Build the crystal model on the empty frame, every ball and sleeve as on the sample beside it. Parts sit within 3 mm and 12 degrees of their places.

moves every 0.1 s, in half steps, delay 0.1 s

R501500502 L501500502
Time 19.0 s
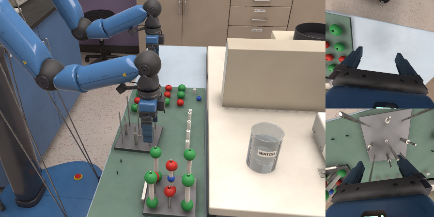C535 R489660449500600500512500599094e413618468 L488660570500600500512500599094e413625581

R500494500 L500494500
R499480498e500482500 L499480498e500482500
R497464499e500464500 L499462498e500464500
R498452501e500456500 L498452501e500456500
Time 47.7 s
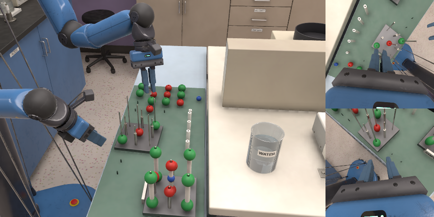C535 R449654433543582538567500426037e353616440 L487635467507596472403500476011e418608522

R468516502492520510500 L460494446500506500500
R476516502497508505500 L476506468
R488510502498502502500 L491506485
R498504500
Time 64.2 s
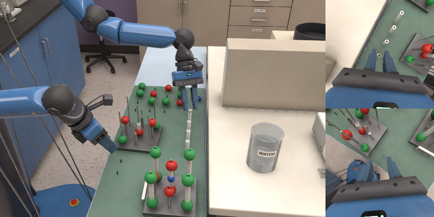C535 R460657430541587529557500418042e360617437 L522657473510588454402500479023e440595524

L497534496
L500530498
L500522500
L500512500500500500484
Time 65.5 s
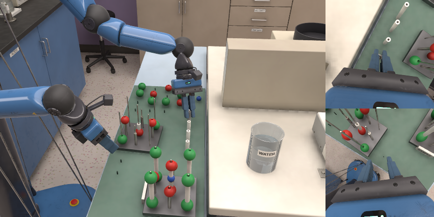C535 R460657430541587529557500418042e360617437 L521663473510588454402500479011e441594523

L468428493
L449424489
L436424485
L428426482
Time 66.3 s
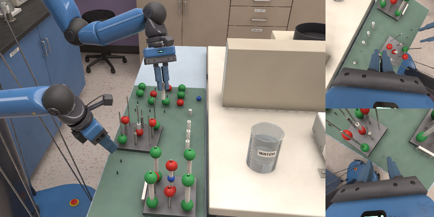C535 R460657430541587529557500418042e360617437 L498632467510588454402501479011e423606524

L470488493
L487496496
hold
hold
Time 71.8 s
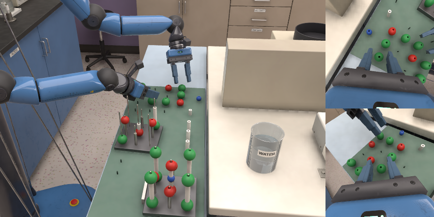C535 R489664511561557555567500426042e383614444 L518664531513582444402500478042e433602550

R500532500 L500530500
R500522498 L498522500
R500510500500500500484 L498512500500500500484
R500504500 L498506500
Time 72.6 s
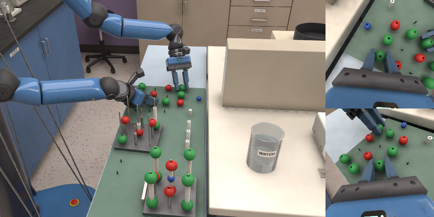C535 R489671512561557555567500426030e385614445 L518672531513582444402500478030e435601550

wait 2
R500478498 L498480500
R500454498 L498458498
R501430492 L487448486
R498416480 L476446470500502500500
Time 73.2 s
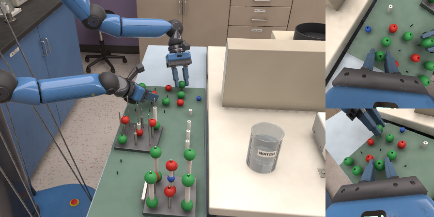C535 R489665511561557555567500426030e383614445 L517666530513582444402500478030e433602550

R499416458500496500500 L461450450500504500500
R499422439500490500500 L450454436
R501434425500482500500 L446460426498504500500
R503446414500476500500 L444464425498506500500
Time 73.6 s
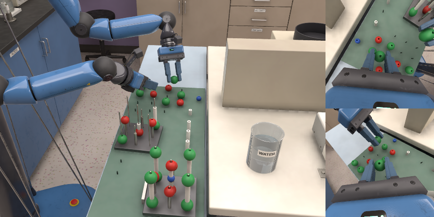C535 R489647500558557558571500430030e380615441 L508655519512582444402501480030e423608545

R502456410500472500500 L444466427498508502500
R500462409500470500500 L445466429
R500468407500470500500 L442466427498506500500
R499472405500472500500 L442466427498506500500
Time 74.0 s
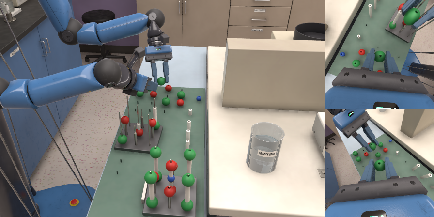C535 R489637480544557569584500446030e383615437 L496648503509582444401500484030e413612540

R499474403500472500500 L444466427500506500500
R497478401500472500500 L444464425500506500500
R499488405500476502500 L444466425498506500500
R503498414500482502500 L444468427498506500500
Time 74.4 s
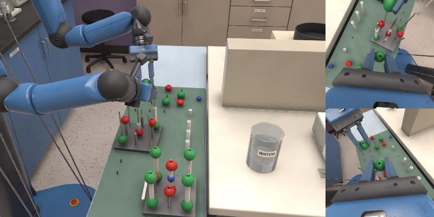C535 R488632458530557576593500464030e392612430 L483640486507582443401501489030e405614537

R502508441500490500500 L447472430
R501516469 L453478439500504502500
R500512490 L464492458
R500504498 L477502476
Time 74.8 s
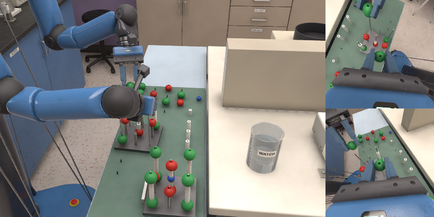C535 R488634447524557578596500470030e398610425 L472635471505582444400500492030e400615534

L490504490498500500500
hold
hold
hold
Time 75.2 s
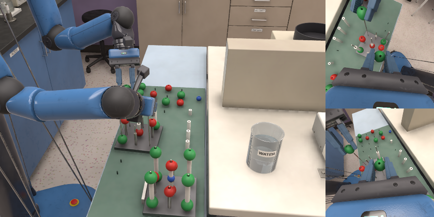C535 R488634447524557578595500470030e398610425 L470635469504582443400500492030e399615534

R500506500 L500504500
R500512500 L500512500
R500516502 L500518502
R500520500 L500520502
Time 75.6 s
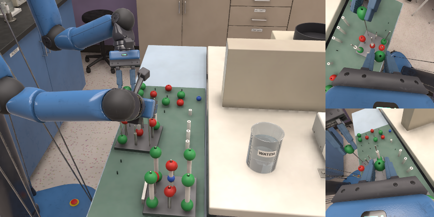C535 R488636447524557578595500470030e398610425 L470637469504582443400500492030e399615534

R500528500 L500526500
R500536500 L500536500
R500550500 L500550500
R500564500 L500564500
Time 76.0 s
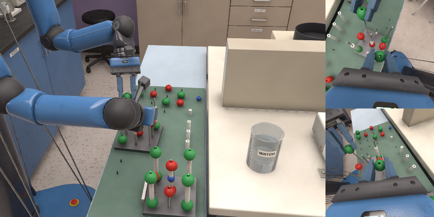C535 R488644447524557578596500470030e398610425 L470644469504582443400500492030e397616535

R500566500 L500568500
R500564500 L500564500
R500560500 L500558500
R500554500 L500554500
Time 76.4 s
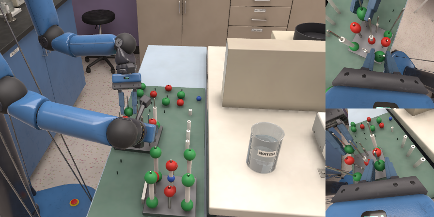C535 R488658447524557579596500470030e399609425 L470659469504582443400500492030e395616536

R500542500 L500542500
R500530500498500500514 L500530498500500500514
R500518500500500500511 L500518500500500498511
R500510500500500500500 L500510500
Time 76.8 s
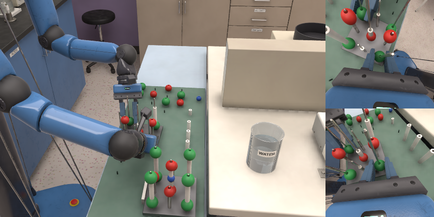C535 R488667447524557578596500471030e401608424 L470668469504582443400500492030e395616536

hold
hold
hold
hold
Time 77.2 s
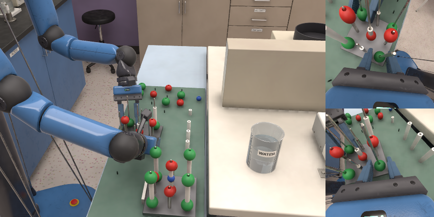C535 R488668447524557578596500470041e402608424 L470669469505582443400500492041e394616536

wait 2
R500486498 L500492514
R500466500 L501482530
R499438506 L510470555
R498412513500500500496 L522464575500498500488
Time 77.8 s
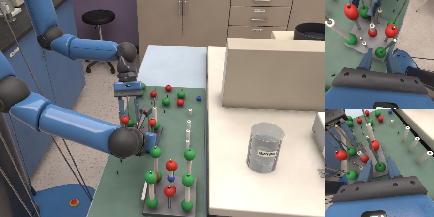C535 R488663447524557578595500470041e401608424 L470666474505582443400500492041e393616537

R499400518498500500500 L541466584498496500500
R501398526 L561472580496490501500
R502412544496498503500 L577482569490480500500
R503430560496498503500 L587490557485472497500
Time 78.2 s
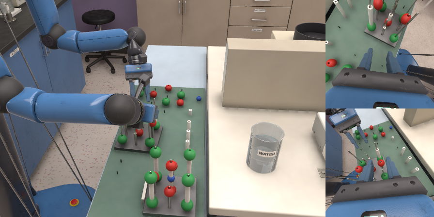C535 R488641452525559577595500470037e397610426 L481659492509580440401500486041e396616539

R503460583496500501500 L592496549485468495500
R500490600494500501500 L591498541485466495500
R499512606494500501500 L592502538484466493500
R500526604496500501500 L596504536484466491500
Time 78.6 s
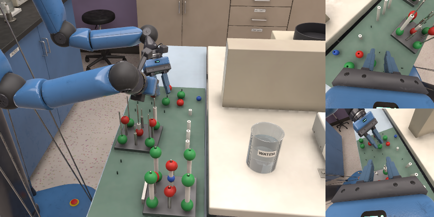C535 R489634472523563574596500470037e397611432 L501658502526571435407499462029e405614541

R500534602494500503500 L597504533484466491500
R502540599494502503500 L597504531486466490500
R503544597494502501500 L597508529488468490500
R503546597494500501500 L588512527490474492500
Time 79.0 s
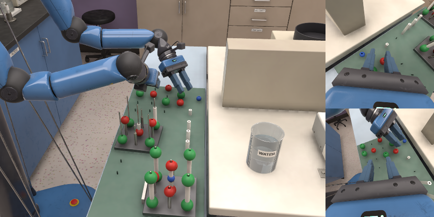C535 R489643495522567571595500470037e397611439 L523660509547561436420499441029e415611543

R501550595494500501500 L563516521495484495500
R500554593494502501500 L537516514
R501556585 L515510505500498498500
R499556573498500500500
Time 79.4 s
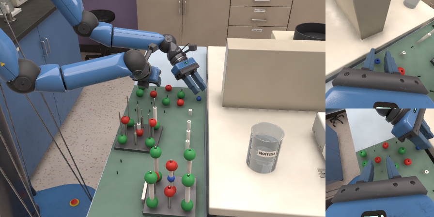C535 R490654516522570568595500470037e401608448 L535663513555557439426499433029e426606544

R498546547498500500500
R500534522
R501518506
hold
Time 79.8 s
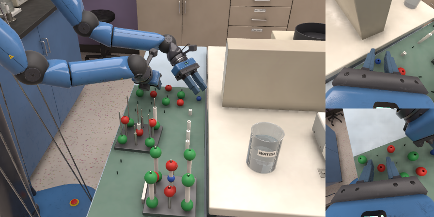C535 R489663525521571567595500470037e405605454 L535663513555557439426500433029e427606544

hold
hold
R500514500
R498528500
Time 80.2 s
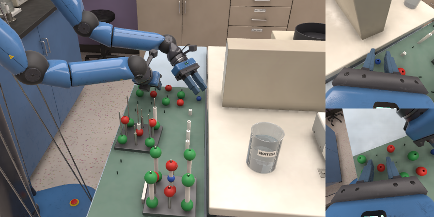C535 R490664525522571567595500470037e406605454 L535663513555557439426500433029e426606544

R498530498
R498528498
R500522500
R500512500500500500484
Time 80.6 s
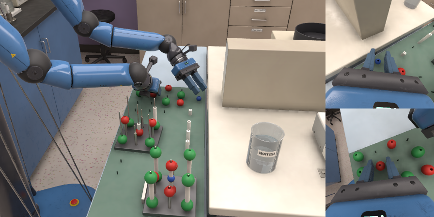C535 R489671525522571567595500470037e407604454 L535663513555557439426500433029e426606544

R500504500
R500502500
hold
hold
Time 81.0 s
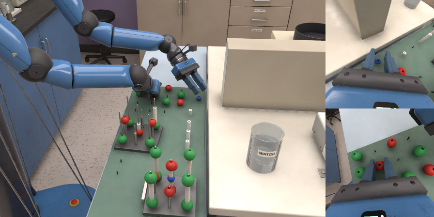C535 R489672525522571568595500470026e408603455 L535663513555557439426500433029e426606544

R500500500500500500491
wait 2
R498478500
R497456496
R496444480
R493438461
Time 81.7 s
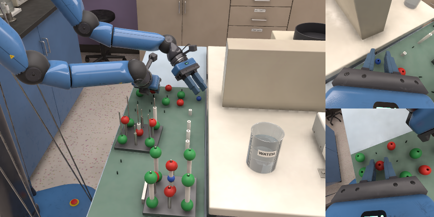C535 R489666524522571567595500469026e406605454 L535663513555557439426500433029e427606544

R489436437500502500500
R487440417500504500500
R485446407500504500500
R485450405500504502500
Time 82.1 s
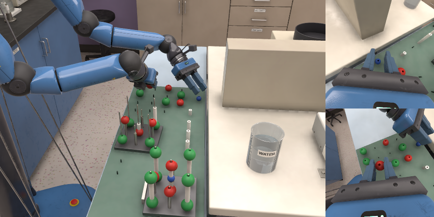C535 R487652509524571567594499467026e398610446 L535663513555557439426500433029e427606544

R485452405500504502500
R485452405500504500500
R485454403500506500500
R487456403
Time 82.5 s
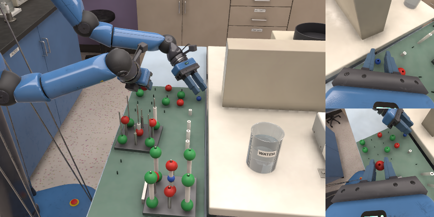C535 R483641487526571566593499463026e391613439 L535663513555557439426500433029e427606544

R484460401500504500500
R484468399500506500500
R484488401
R486510409500504502500
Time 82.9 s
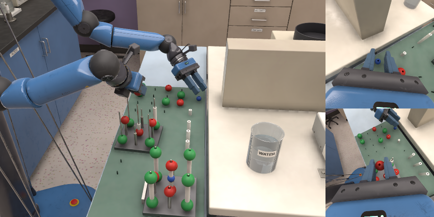C535 R480633465529571565591499460026e387614434 L535663513555557439426500433029e427606544

R489542427
R495564448500502500500
R497560470
R497540484
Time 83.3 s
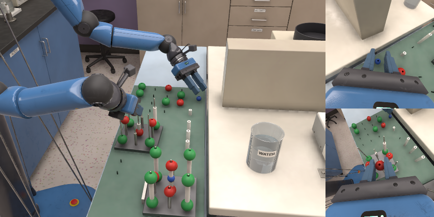C535 R478643451530570565591500458026e384615431 L535663513555557439426500433029e426606544

R499520494
R500506498
hold
R500498500
L500502500
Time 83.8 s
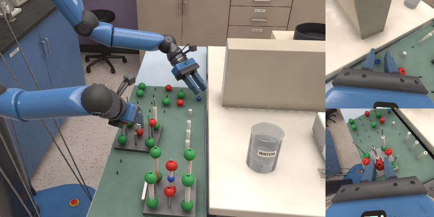C535 R477647449530571564591500458026e383615431 L535663513555557439426500433029e426606544

R500504500 L498510500
R502510500 L496518501
R502512500500502500500 L498524502
R500514500 L498526502
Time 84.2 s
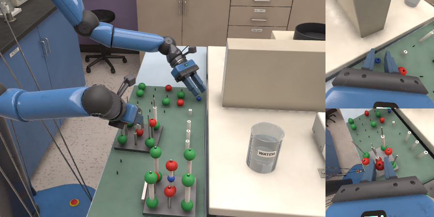C535 R478648449530571564591500458026e383615431 L535665513555557439426500433029e427606544

R498522500 L498522500
R500528498 L498516500
R500528500 L500510498
R500522500500500500515 L500506500500500500484
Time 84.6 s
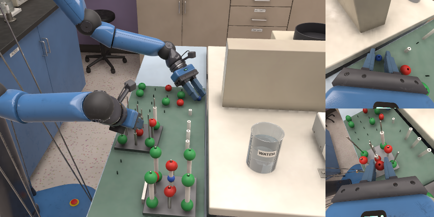C535 R478653449530571564590500457026e382615431 L535670514555557439426500433029e429605544

R500516500500500500511 L500504500
R500508500
R500504500
hold
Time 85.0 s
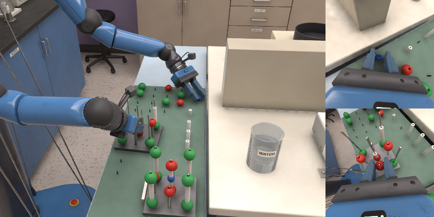C535 R478656449530570564590500457026e382615431 L535672513555557439426500433028e430604544

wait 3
L500500500500500500490
hold
hold
R495496493 L500478500
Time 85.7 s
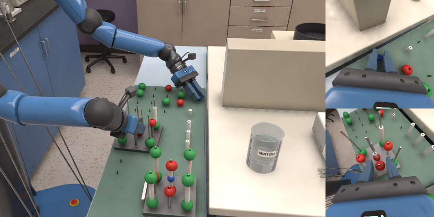C535 R478657449530571564590500457037e382615431 L535672513555557439426500433018e430604544

R491490483 L498454498
R491482473 L485444486500502500500
R494476465 L473440472500508500500
R496472456 L460434458500518500500
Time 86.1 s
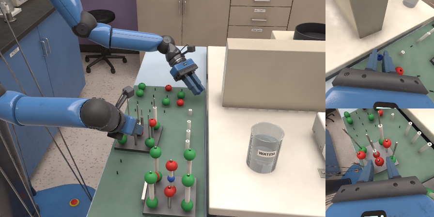C535 R476654445531571564590500457037e382615430 L533662511554557439425500434018e425607544

R499472451500500500486 L450432446500528500500
R517476458 L445434441500534500500
R535482469498500500500 L445436441498536500500
R552492483496504503500 L442440437498536500500
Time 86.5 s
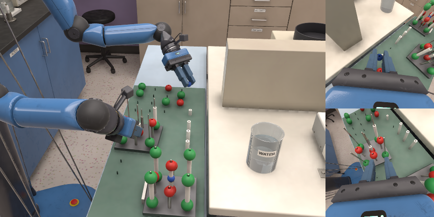C535 R478648435531570564590500457023e385614427 L521647500540558429413501451018e418610542

R562500495494508503500 L438448436498536500500
R570504504492514503500 L433458431498538500500
R572508507491518504500 L430466427500538500500
R573512511489518506500 L428476426500538502500
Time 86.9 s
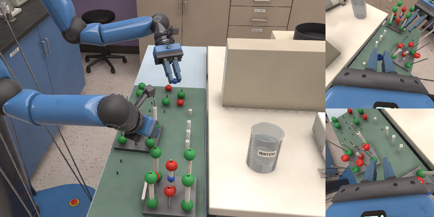C535 R493649434533574558587500450023e396610425 L507636485520557421403500476018e416611539

R572512514489516506500 L426484426498538502500
R572514514491516506500 L428492426498536500500
R569518512491516506500 L428498426498536500500
R557518510492514503500 L431502431500530500500
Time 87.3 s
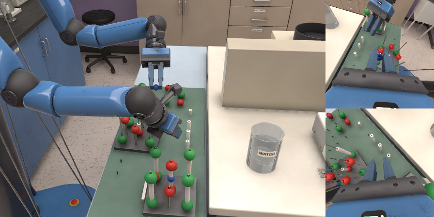C535 R509652437536580548580501440023e408605425 L491633469497558418400500503018e416611535

R542516507496510501500 L438506438500522500500
R527514505498504500500 L453506454498514500500
R515512503498502500500 L470504471
R506506501 L485502486
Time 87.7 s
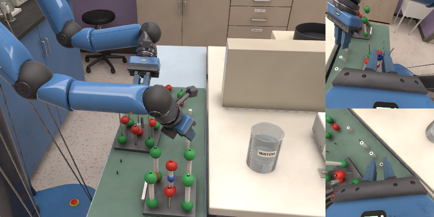C535 R518656439537582544577500436023e417599426 L479635457485557419402500518018e413611531

hold
hold
hold
R500500500 L500504500
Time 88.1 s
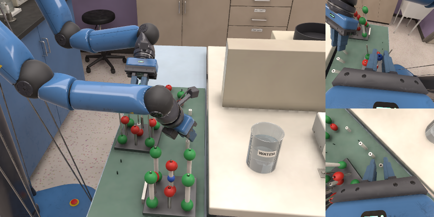C535 R518656439537582544576500435023e418599426 L478635456485557419402500518018e412611531

R500502500 L500512500
R500508500 L500518500
R498516500 L500520502
R498522500 L498522502
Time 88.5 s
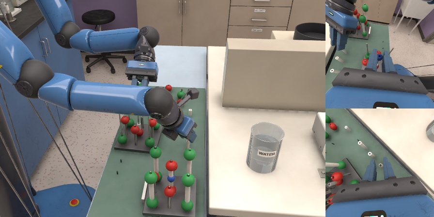C535 R518658439537582544576500435023e418599426 L478638456485557419402500518018e412612531

R500522500 L500526500
R500522500 L500536500
R500520500 L500544500502500500500
R502514500 L500544500
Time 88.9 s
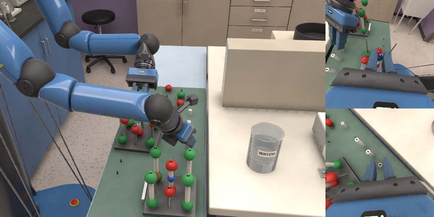C535 R518663439537582544576500435023e419598426 L478645456485557419402500518018e412612531

R502508500 L500538500
R500504500 L500532502
R498502500500500500484 L498526502500500500515
R498502500 L500518500500500500511
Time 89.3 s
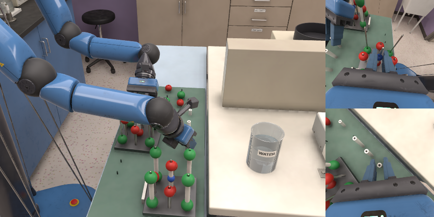C535 R518665439537582544576500435023e420597426 L478653456485558420402500518018e412612531

L500510500
L500504500
R500500500
hold
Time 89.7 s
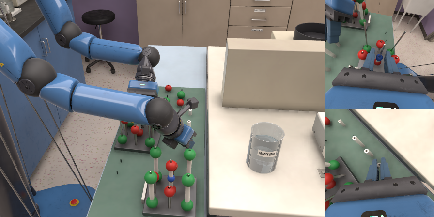C535 R518665439537582544576500435011e420597426 L478656456485557420402500518029e412611531

hold
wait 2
R500478500 L502494512
R496454501 L505486528
R483438505 L511474549
